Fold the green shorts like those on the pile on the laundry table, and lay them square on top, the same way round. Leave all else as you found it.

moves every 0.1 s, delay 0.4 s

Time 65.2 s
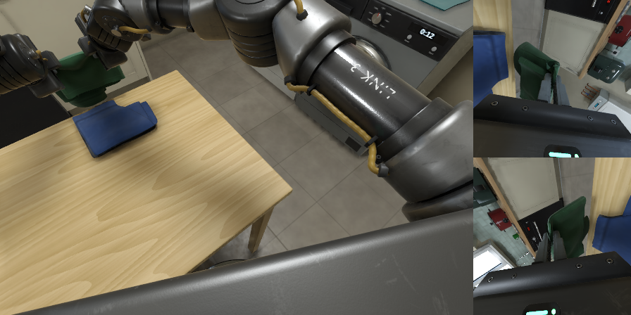C558 R412593386438559551538580454007e512540327 L390592369462558572463419546007e375520285 E488558

R503504497 L503504497
R504505496 L505505496
R505506495 L505506495
R505508494 L505508495
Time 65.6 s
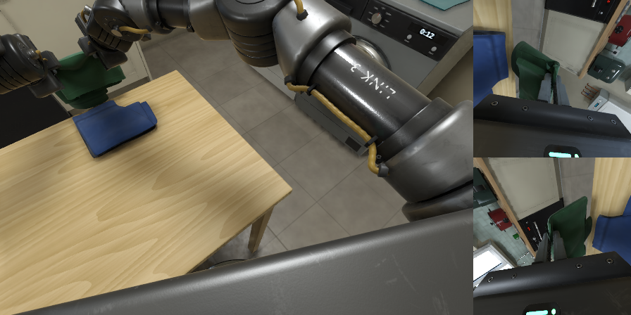C558 R412593386438559552538580454007e512540327 L390592369462558572463419546007e374520285 E488558

R505509494 L504509494
R505510494 L505510493499500500500
R505511493 L505510493499500499500
R506511493499500499500 L506511493499500499500
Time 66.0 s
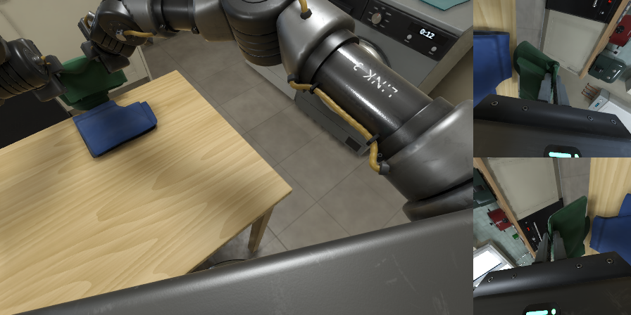C558 R413595385438559552538580454007e514540328 L391594367462558572463419546007e375521286 E488558

R507511493e504500502 L506512493e504502505
R506512492499500499500 L507512492499500500500
R507513492499500499500 L508512491499500499500
R507513491498500499500 L508513491
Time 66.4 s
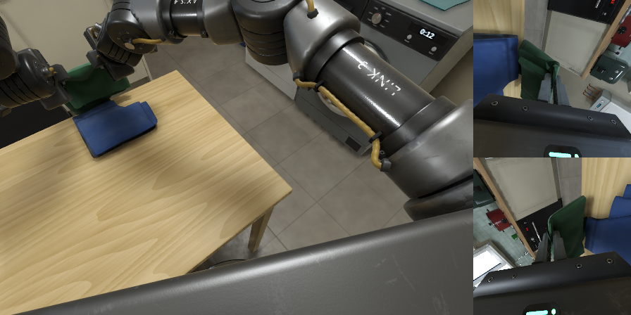C558 R415598382438559552538580454007e517541330 L393598365462559571463420547007e375522287 E488558

R508513491 L508513491499500499500
R508513490498500499500 L508512490498500499500
R508513490498500498500 L509512489498500499500
R508512489 L509512489498500499500
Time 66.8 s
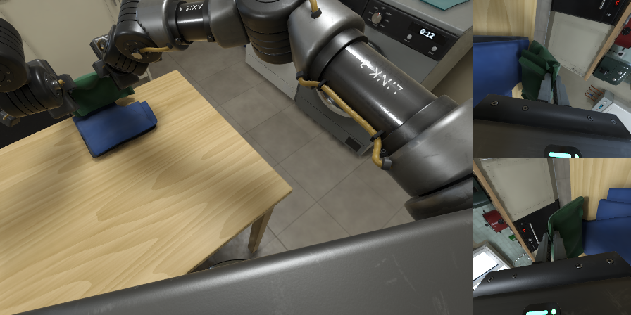C558 R417603379439561551539579452007e518542331 L396603362463560571462421548007e377523289 E488558

R508512488498500498500 L509512489498500499500
R509512488 L509512490498500498500
R509511487498500498500 L510512489498500498500
R510511488 L510512488
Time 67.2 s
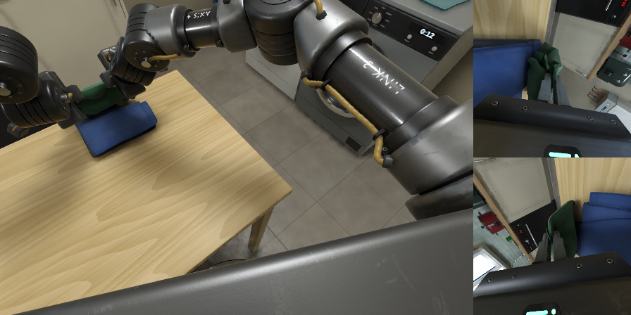C558 R420608376440563549540577450007e521543333 L399608358464562569461422549007e378526291 E488558

R509510489498500499500 L510511488498500499500
R509510489498500499500e506500502 L510511488
R509510489e504499502 L509510489
R509510489 L509510489499500500500
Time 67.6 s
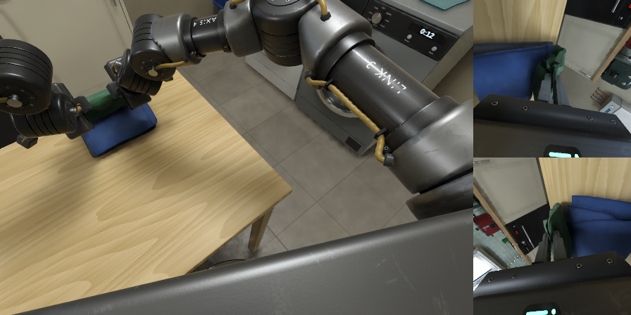C558 R424613371441565548542575449007e523545334 L403613354465565568459425551007e380528294 E488558

R509510489499500499500 L508509489
R508508490 L508508490499500499500
R508508490 L508507490e511501508
R508507491 L508507490e516497510
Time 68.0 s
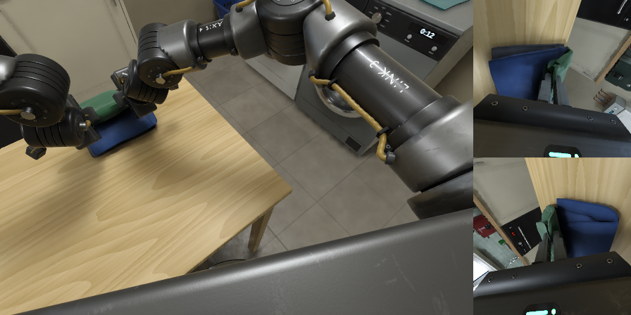C558 R427617367442567546543573447007e525545335 L406617349466567566458426553007e384530297 E488558

R508507490499500499500 L508506490e519495511
R508506491 L508506491499500500500e517494509
R508505491 L506505492e516496508
R507505492 L505504493499499499500e512498506
